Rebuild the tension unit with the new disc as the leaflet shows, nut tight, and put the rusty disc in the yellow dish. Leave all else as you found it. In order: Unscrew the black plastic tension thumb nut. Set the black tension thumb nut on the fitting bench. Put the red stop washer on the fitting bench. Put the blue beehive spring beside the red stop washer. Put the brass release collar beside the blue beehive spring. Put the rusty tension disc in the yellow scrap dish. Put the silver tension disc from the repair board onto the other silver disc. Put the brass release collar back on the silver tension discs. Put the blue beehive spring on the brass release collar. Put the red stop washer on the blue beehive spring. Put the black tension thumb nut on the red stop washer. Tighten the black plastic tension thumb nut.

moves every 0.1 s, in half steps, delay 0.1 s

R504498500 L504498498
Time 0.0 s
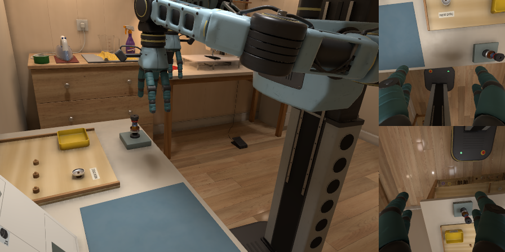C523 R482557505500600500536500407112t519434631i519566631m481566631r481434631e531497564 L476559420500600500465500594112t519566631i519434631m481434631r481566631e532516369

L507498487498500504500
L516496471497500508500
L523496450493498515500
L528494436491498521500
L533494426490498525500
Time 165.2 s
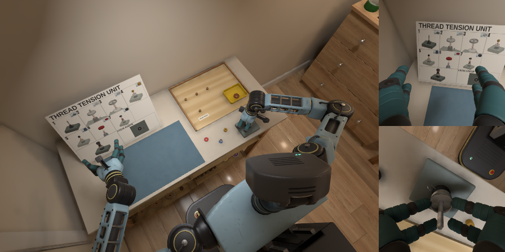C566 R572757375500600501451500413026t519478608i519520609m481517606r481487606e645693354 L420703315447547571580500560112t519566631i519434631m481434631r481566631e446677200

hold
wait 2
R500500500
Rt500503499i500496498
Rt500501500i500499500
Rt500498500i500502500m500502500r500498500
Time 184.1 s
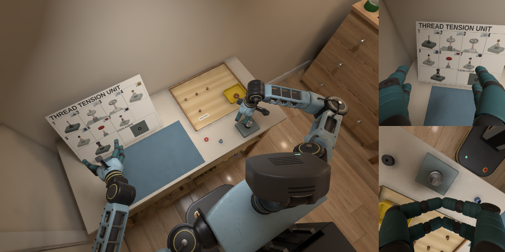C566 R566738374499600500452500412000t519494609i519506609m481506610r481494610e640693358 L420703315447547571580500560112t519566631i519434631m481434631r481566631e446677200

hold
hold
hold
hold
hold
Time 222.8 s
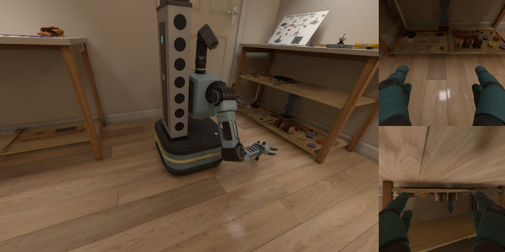C529 R648666483567537564431500572112t518436631i519565631m481565631r481436631e557616403 L607606581576557531538500407112t519566631i519434631m481434631r481566631e504565610

B500500490
B500500481
B500500474
B500500466
B500500459
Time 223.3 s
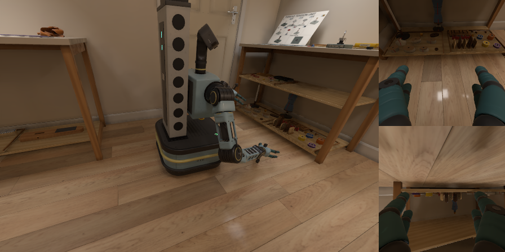C529 R648666475571537560435500576112t518436631i519565631m481565631r481436631e553616400 L613606575578557527532500405112t519566631i519434631m481434631r481566631e510565609

B500500451
B500500445
B500500439
B500500434
B500500429
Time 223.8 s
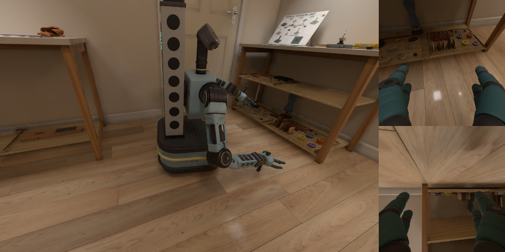C529 R644666447581537545451500587112t518436631i519565631m481565631r481436631e538616393 L629606553582557511513500401112t519566631i519434631m481434631r481566631e533565606

B500500425
B500500421
B500500418
B500500415
B500500413
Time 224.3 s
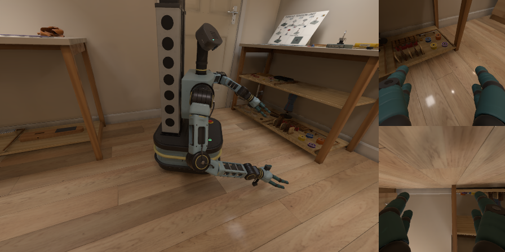C529 R629666410590537521477500597112t518436631i519565631m481565631r481436631e513616387 L644606515582557488485500401112t519566631i519434631m481434631r481566631e567565594

B500500412
B500500413
B500500413
B500500414
B500500416
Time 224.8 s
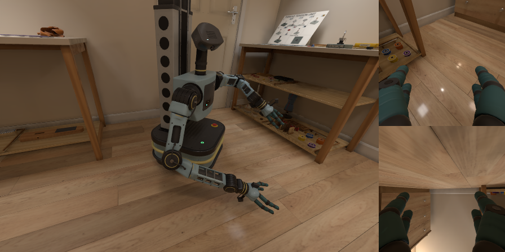C529 R601666374592537492509500600112t518436631i519565631m481565631r481436631e483616389 L648606470574557463455500411112t519566631i519434631m481434631r481566631e599565569

B500500419
B500500423
B500500427
B500500431
B500500436
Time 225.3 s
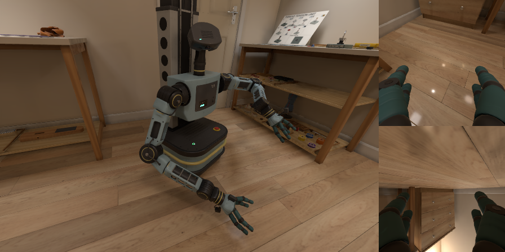C529 R567666352586537466537500593112t518436631i519565631m481565631r481436631e458616399 L639606430560557444432500427112t519566631i519434631m481434631r481566631e620565538

B500500442
B500500449
B500500455
B500500462
B500500469
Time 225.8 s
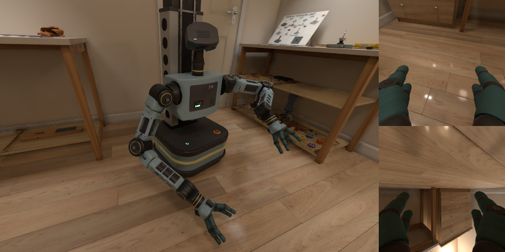C529 R542666342578537450554500584112t518436631i519565631m481565631r481436631e443616410 L627606405549557433419500441112t519566631i519434631m481434631r481566631e630565514

B500500477
B500500485
hold
hold
hold
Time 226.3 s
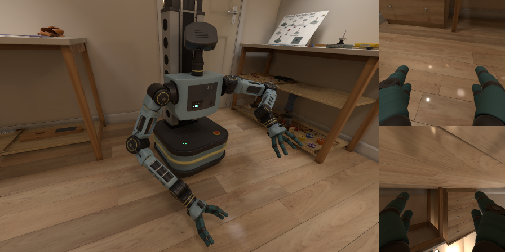C529 R533666340575537446559500581112t518436631i519565631m481565631r481436631e437616415 L622606398544557431416500446112t519566631i519434631m481434631r481566631e632565504

hold
B500500499
B502500494
B504500487
B506500479
B508500471
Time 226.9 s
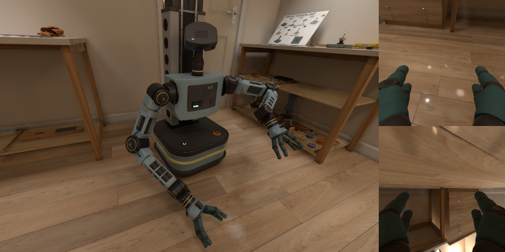C529 R530666339574537444561500579112t518436631i519565631m481565631r481436631e437616415 L621606394543557430414500448112t519566631i519434631m481434631r481566631e632565501

B510500463
B513499456
B515499449
B516499443
B517499437
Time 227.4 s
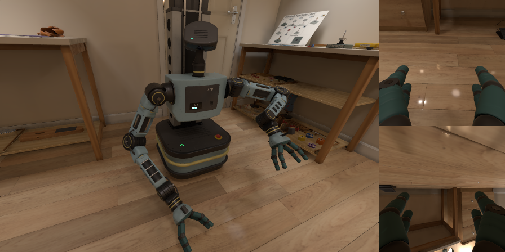C529 R511666331564537433572500569112t518436631i519565631m481565631r481436631e431616420 L609606372531557424407500462112t519566631i519434631m481434631r481566631e637565478

B519499431
B521499426
B522498422
B523498419
B524498417
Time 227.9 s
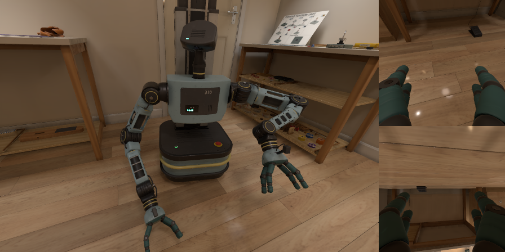C529 R477666325545537419588500548112t518436631i519565631m481565631r481436631e423616432 L582606339511557418401500487112t519566631i519434631m481434631r481566631e636565436

B524498415
B524498413
B525498412
B525498413
B524498414
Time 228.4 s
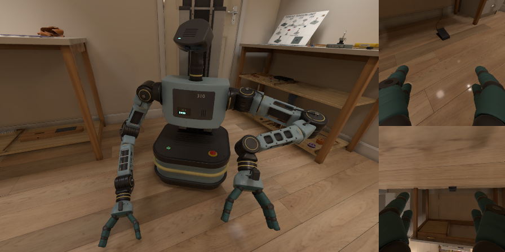C529 R435666329518537409598500519112t518436631i519565631m481565631r481436631e417616448 L540606311485557419402500519112t519566631i519434631m481434631r481566631e621565386

B523498415
B523499418
B523499421
B521499425
B520498430
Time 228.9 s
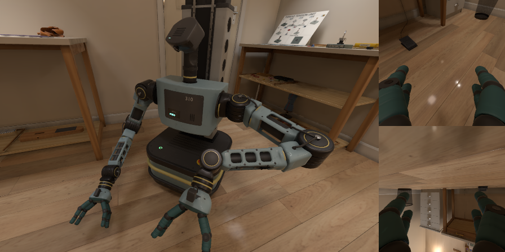C529 R399666345490537408599500489112t518436631i519565631m481565631r481436631e416616464 L493606297462557427412500547112t519566631i519434631m481434631r481566631e593565344

B518499435
B517499441
B515499447
B513499454
B511500461
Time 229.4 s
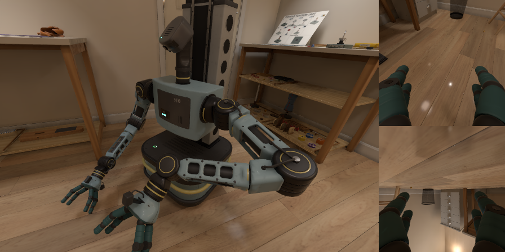C529 R376666364470537412595500468112t518436631i519565631m481565631r481436631e418616477 L457606296447557437424500565112t519566631i519434631m481434631r481566631e564565320

B509500468
B507500476
B505500484
B502500492
hold
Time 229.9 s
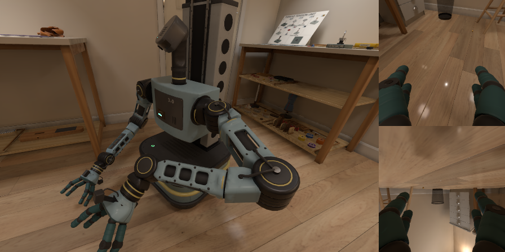C529 R367666373462537415591500459112t518436631i519565631m481565631r481436631e421616482 L442606298441557442430500572112t519566631i519434631m481434631r481566631e548565310

hold
hold
R497486508t500502500i500497500m500498500r500503500
R496470517t500512500i500488500m500488500r500513500
R494456525t500512500i500488500r500513500
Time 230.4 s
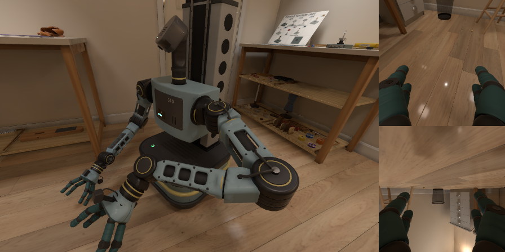C529 R367665374462537415591500459109t518437631i519563631m481563631r481438631e421616482 L442606298441557442430500572112t519566631i519434631m481434631r481566631e548565310

R494448529t500512500i500488500m500489500r500512500
R492442531t500511498i500489500m500489500r500511498
R493440533t500505500i500490498m500490498r500505500
R493438535502500498500t500505499i500496500m500496500r500505499
R493436535503502495500i500497498m500496498r500503499e507482537
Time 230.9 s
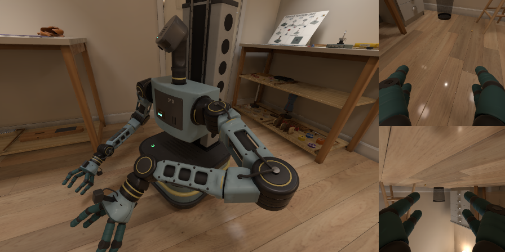C529 R366655380462538416591500459074t518454630i519545631m481545631r481454630e422613489 L442606298441557442430500572112t519566631i519434631m481434631r481566631e548565310

R495436533513506490500t500502499
R496438531520510483500e524502511
R500442528529514478500
R500448526533516475500
R501456522534518473500
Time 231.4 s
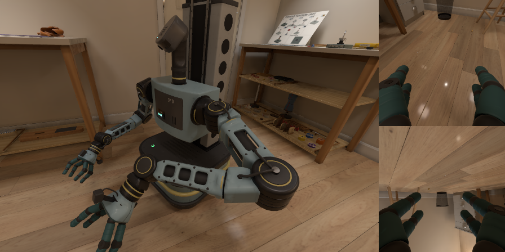C529 R365644386462550422589496454070t518457630i519543629m481543629r481457629e425612494 L442606298441557442430500572112t519566631i519434631m481434631r481566631e548565310

R505466518536520471500e475510465
R508476511538520470500
R513486506538520470500
R523494503538520470500
R530500500538518468500
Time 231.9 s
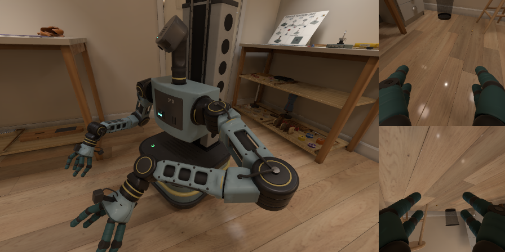C529 R366639389465574442581492442070t518457630i519543629m481543629r481457629e422614488 L442606298441557442430500572112t519566631i519434631m481434631r481566631e548565310

R540504496536518469500
R546506493536518471500e459500437
R553512490536516471500e453494442
R555516488536516472500e450488445
R559520487534516473500e454488446
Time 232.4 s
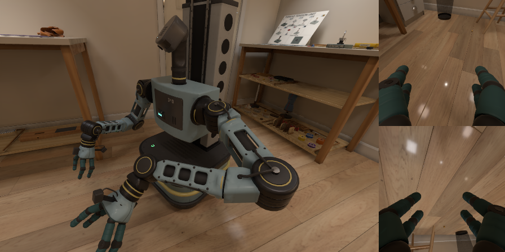C529 R375641389476591465572492431070t518457630i519543629m481543629r481457629e415615477 L442606298441557442430500572112t519566631i519434631m481434631r481566631e548565310

R561522485532516473500e460488447
R560524483529514476500e466488448
R560526483527512478500e472488449
R558530482525512478500e477488453
R554532482523510480500e481490454
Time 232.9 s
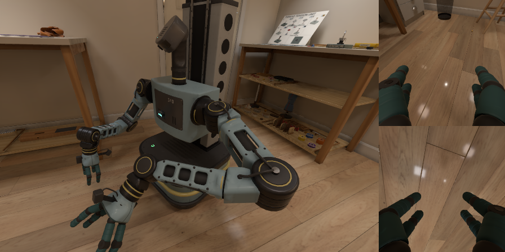C529 R387646386489598486564496423070t518457630i519543629m481543629r481457629e408613467 L442606298441557442430500572112t519566631i519434631m481434631r481566631e548565310

R550532483522510483500e482490456
R546528483518508485500e484490462
R533518487513506490500
R519510493
hold
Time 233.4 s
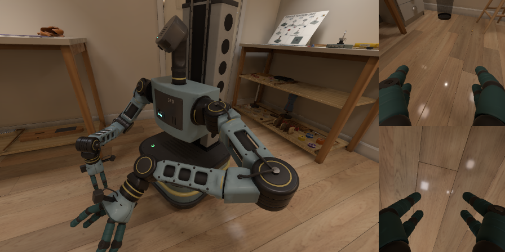C529 R395651383498600500559501419070t518457630i519543629m481543629r481457629e404611458 L442606298441557442430500572112t519566631i519434631m481434631r481566631e548565310

hold
hold
hold
B502501500
B509503500
B520505500
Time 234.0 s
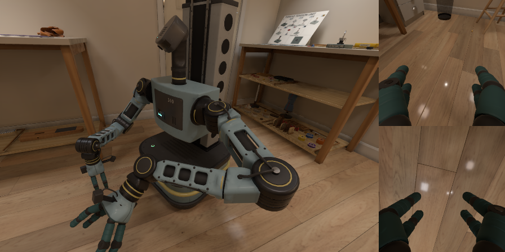C529 R396651383499600500559501419070t518457630i519543629m481543629r481457629e404611457 L442606297441557442430500572112t519566631i519434631m481434631r481566631e548565310

B531508500
B540511500
B548514500
B555516501
B561518501
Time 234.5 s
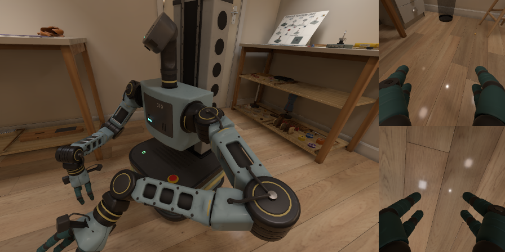C529 R386651365499600500559500419070t518457630i519543629m481543629r481457629e395611443 L432606280441557442430500572112t519566631i519434631m481434631r481566631e539565295

B565519501
B567520500
B567519501
B566519501
B564518501
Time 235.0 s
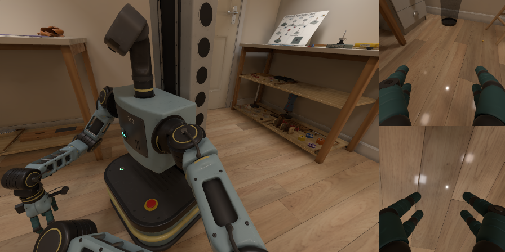C529 R368651334499600500559501419070t518457630i519543629m481543629r481457629e378611412 L414606249441557442430500571112t519566631i519434631m481434631r481566631e522565265

B559517500
B552515500
B545513501
B536511501
B526508500
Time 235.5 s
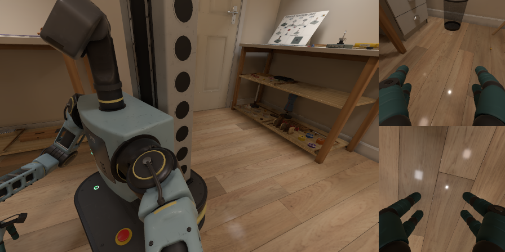C529 R354651309499600500559501419070t518457630i519543629m481543629r481457629e363611385 L400606224441557442430500571112t519566631i519434631m481434631r481566631e507565239

B516505500
B507501500
B506499500
B513498499
B523498499
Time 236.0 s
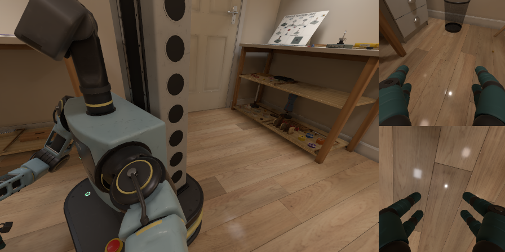C529 R350651303499600500559501419070t518457630i519543629m481543629r481457629e358611378 L397605218441556442430500571112t519566631i519434631m481434631r481566631e503565231

B532497498
B539496498
B547495497
B553494497
B559494497
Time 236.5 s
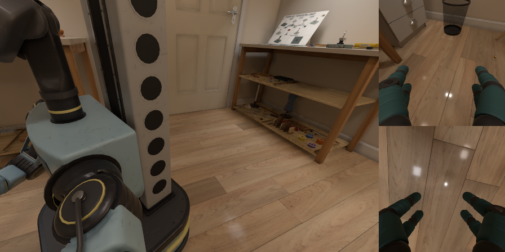C529 R334651292499600500559501419070t518457630i519543629m481543629r481457629e345611368 L380606206441557443430500572112t519566631i519434631m481434631r481566631e488565220

B564493497
B568493496
B571492496
B573492496
B573492496
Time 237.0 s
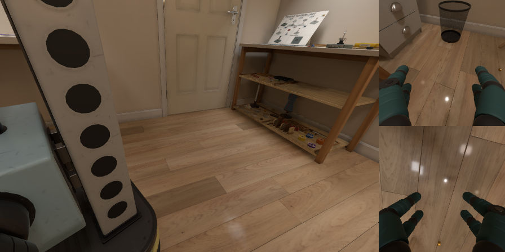C529 R306651272499600500557501418070t518457630i519543629m481543629r481457629e319611348 L351606186440557443431500573112t519566631i519434631m481434631r481566631e460565199

B572493496
B571493496
B569493497
B564493497
B559493497
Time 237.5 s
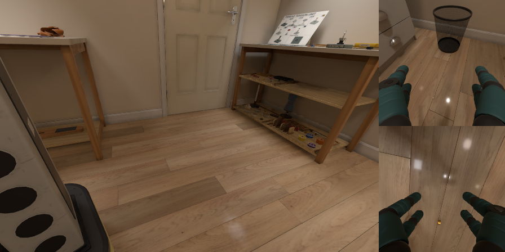C529 R276652251499600500556501417070t518457630i519543629m481543629r481457629e289611327 L319606164440557444432500574112t519566631i519434631m481434631r481566631e428565176

R500498500 B553494497
B547495497
B540496498
B532497498
B523498499
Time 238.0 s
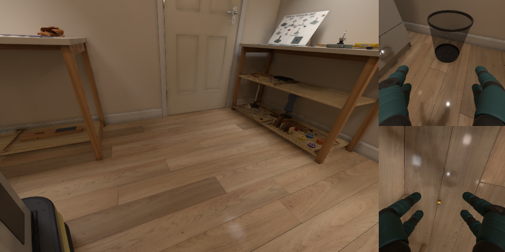C529 R255652237499600500556501417070t518457630i519543629m481543629r481457629e268611312 L298606150439557445433500574112t519566631i519434631m481434631r481566631e405565159

B514498499
hold
hold
hold
hold
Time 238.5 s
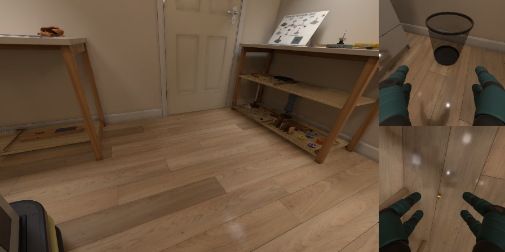C529 R251651234499600500555501417070t518457630i519543629m481543629r481457629e262611309 L293606147439557445433500574112t519566631i519434631m481434631r481566631e400565155

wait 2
R496504499500502500500t500503494i500495491m500495491r500505491
R491510495500506500500t500505491e492494497
R485516492500508500500t500505491i500495491m500495491r500505491
R478522489500510500500t500506493i500494493m500495493r500506493e485488494
R474530488500510500500i500497498m500498498r500503498
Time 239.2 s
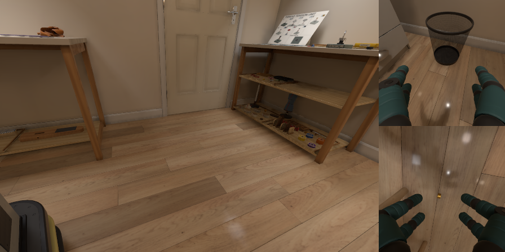C529 R250653234499600500554501416060t518462621i519538621m481537621r481462621e261610308 L293606147439557445433500574112t519566631i519434631m481434631r481566631e400565155

R471534484498510500500t500503499i500495499m500496499r500504499
R469540482498512500500t500503497i500497497m500497497r500503497
R467544483498512500500t500501500i500497499m500497499r500503499
R467548483500512500500t500503499i500495498m500495498r500505498
R467550485500512500500t500500499i500500499m500500499r500500499
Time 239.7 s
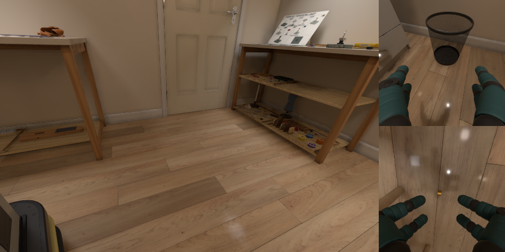C529 R245660231500600500547500412048t518468617i519532617m481532617r481468617e260609305 L293606147439557445433500574112t519566631i519434631m481434631r481566631e400565155

R470550486498512500500
R472552488498512502500
R476550489498512502500
R480550491498512502500
R483544492498512500500
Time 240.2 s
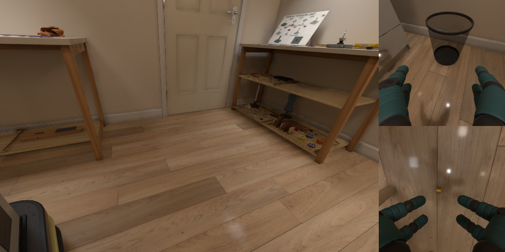C529 R239670228500600501540500408048t518468616i519532616m481532616r481468616e261609300 L293606147439557445433500574112t519566631i519434631m481434631r481566631e400565155

R487540494498510500500
R490532497500510500500
R494524499500510500500
R496514501
R498508500
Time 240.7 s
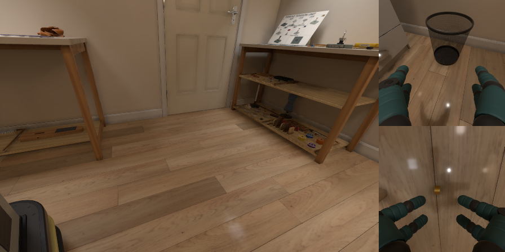C529 R236677227500600500533500406048t518468616i519532616m481532616r481468616e263610297 L293606147439557445433500574112t519566631i519434631m481434631r481566631e400565155

hold
hold
hold
hold
R500508500
R500518500
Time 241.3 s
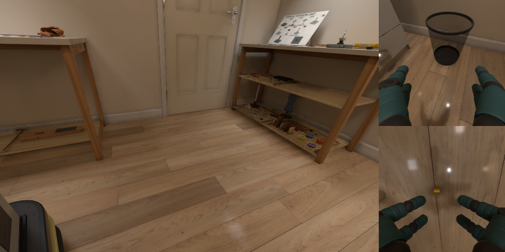C529 R236679227500600500532500405048t518468616i519532616m481532616r481468616e263610297 L293606147439557445433500574112t519566631i519434631m481434631r481566631e400565155

R500526500
R500532500
R500532500
R500532500
R500528498
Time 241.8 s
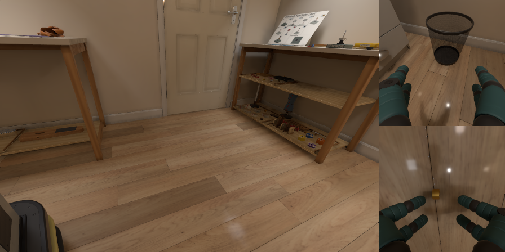C529 R236684227501600500532500405048t518468616i519532616m481532616r481468616e264610295 L293606147439557445433500574112t519566631i519434631m481434631r481566631e400565155

R502522498
R501514496
R501508496
R501502494
R501498494
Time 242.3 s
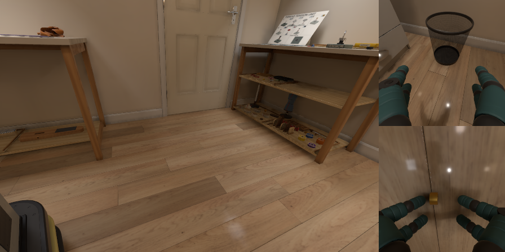C529 R236688226500600500532500405048t518468616i519532616m481532616r481468616e265610293 L293606147439557445433500574112t519566631i519434631m481434631r481566631e400565155

R503496492
R503494492
R503492492
R503492492
R503492492
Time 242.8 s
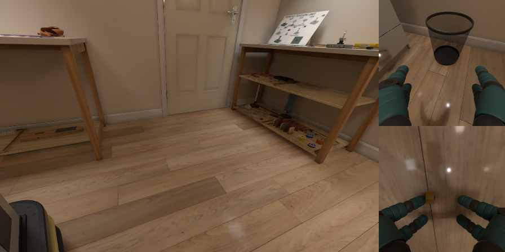C529 R236687225500600500532500405048t518468616i519532616m481532616r481468616e265610292 L293606147439557445433500574112t519566631i519434631m481434631r481566631e400565155

R505492491
R505494491
R505494491
R503496490
R503496490
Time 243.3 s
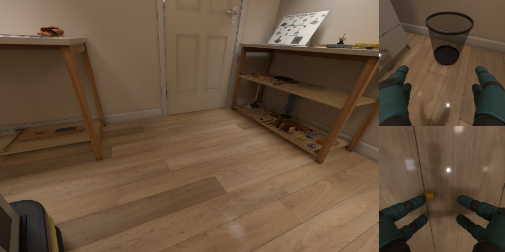C529 R237686223500600500532500405048t518468616i519532616m481532616r481468616e265610291 L293606147439557445433500574112t519566631i519434631m481434631r481566631e400565155

R503496490
R503496492
R503496493
R503496493
hold
